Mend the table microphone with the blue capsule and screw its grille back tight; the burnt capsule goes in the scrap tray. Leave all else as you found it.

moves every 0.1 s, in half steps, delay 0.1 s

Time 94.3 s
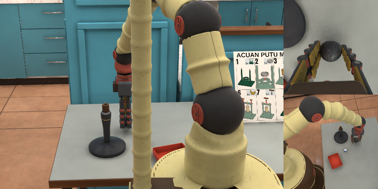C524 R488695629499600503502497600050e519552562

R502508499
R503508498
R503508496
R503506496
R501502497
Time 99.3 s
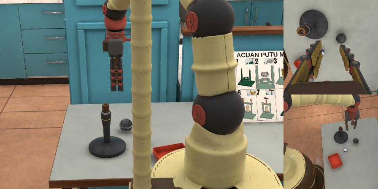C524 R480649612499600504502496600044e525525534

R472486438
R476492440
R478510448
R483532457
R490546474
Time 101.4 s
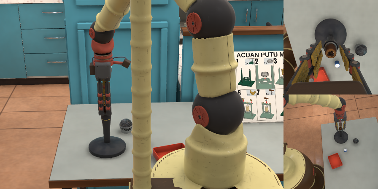C524 R472664595499600503502497600039e519528532

hold
hold
hold
hold
hold
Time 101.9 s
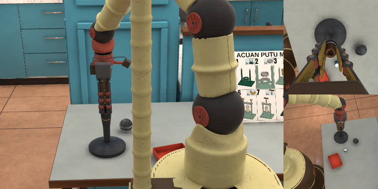C524 R472664595499600504502496600023e519528532

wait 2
R501496497
R501494497
hold
R501492497
R501490497
R501488497
R501486497
R501486497
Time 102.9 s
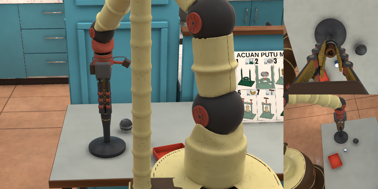C524 R472663595499600504502496600023e520527531

R501490497
R502490499
R502490499
R502490499
R503488498
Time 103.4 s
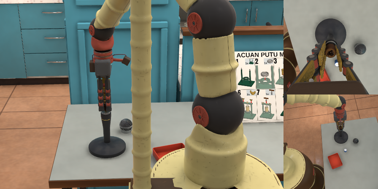C524 R471661595499600503502497600023e520527531

R503486498
R503486498
R501488497
R501488497
hold
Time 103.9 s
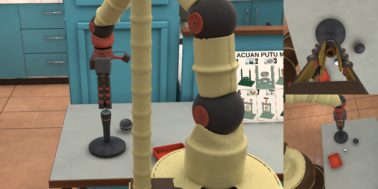C524 R471659595499600504502496600023e521526530

hold
hold
R505494497
R508488498
R513480495
R519476494500498500500
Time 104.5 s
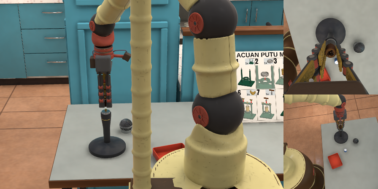C524 R473657595499600503502497600023e522525528

R529476491500496500500
R537482488500496500500
R549496484500496500500
R556506482500496500500
R563514478499494498500
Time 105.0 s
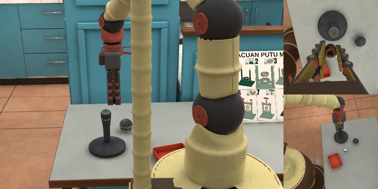C524 R481655593498600503499496600023e527522525

R568514478501494497500
R570516477502494499500
R571516476500494500500
R571516476500492500500
R571516476499492498500
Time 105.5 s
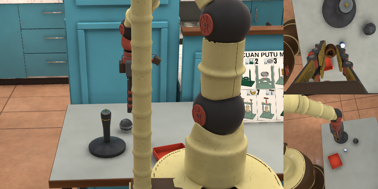C524 R501660587498600504493496600023e536519520

R570520474501494497500
R571520476501494497500
R571520476500494500500
R571520479500494500500
R569522480501494497500
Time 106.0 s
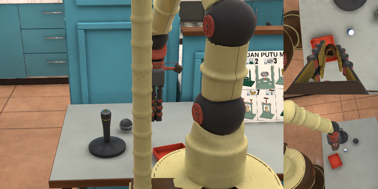C524 R517665581498600503487496599023e541519518

R564526480501494497500
R554538481499494498500
R544552485500494500500
R529562491502494499500
R515568494502494499500
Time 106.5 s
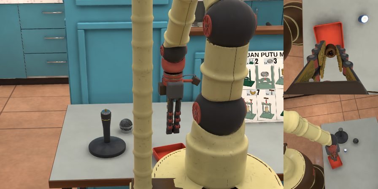C524 R531676577498600503482497598023e545521521

R504566495502494499500
R503564496502494499500
R503554496502494499500
R501546497500496500500
R501536497501496502500
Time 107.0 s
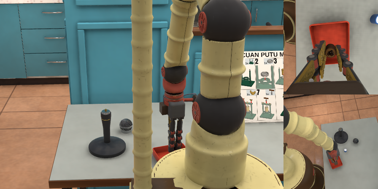C524 R532694577499600503476497597023e541532536

R501528497
R502516499
R500508500
hold
R501498497500498500500
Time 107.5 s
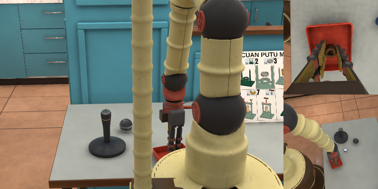C524 R532699577498600503475496597023e541535540

hold
hold
R502498499
R502502499
R503506498
R503506498
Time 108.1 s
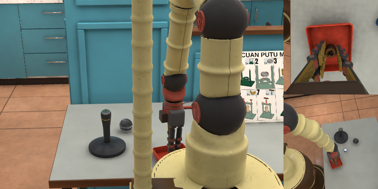C524 R532700577498600503474497597023e540536541

R502504499
R500502500
hold
R502500499
R503500498
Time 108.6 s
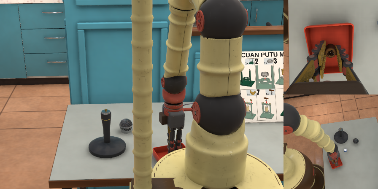C524 R531701577498600503474496597023e540537542

R503502498
hold
R502496499
hold
hold
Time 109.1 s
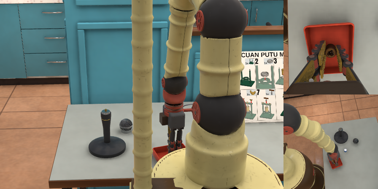C524 R532702577498600503475496597023e540537542

R501498497
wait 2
R503496498500500500515
hold
R502498499
R501498497
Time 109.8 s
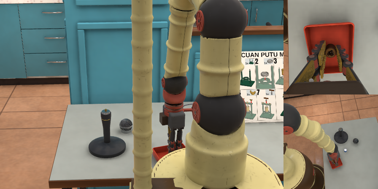C524 R532702577498600503474497597023e540537542

hold
hold
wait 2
R502494499
R502490499500502500500
R502480499
